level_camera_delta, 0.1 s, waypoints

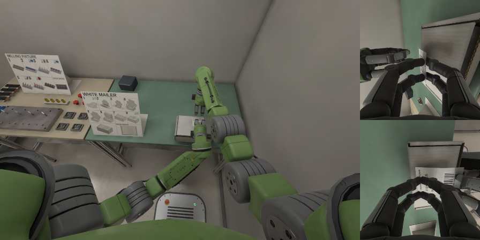R 118 665 502, -1 99 -14, -9 -14 -99, 0, tips 18 -3 146, 18 7 146, -18 6 146, -18 -3 146. L 112 667 417, 8 53 84, -6 85 -53, 0, tips 19 12 145, 18 1 137, -18 4 136, -18 16 144. Base. Head 4 56. Camera 1677, 0 83 56, 100 0 0

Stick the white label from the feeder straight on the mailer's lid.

R500510496500500500500t500524484i500465475m500466476r500536474 L498510495500501501500t500490496i500506497m500505497r500494498 B500501500 E500500
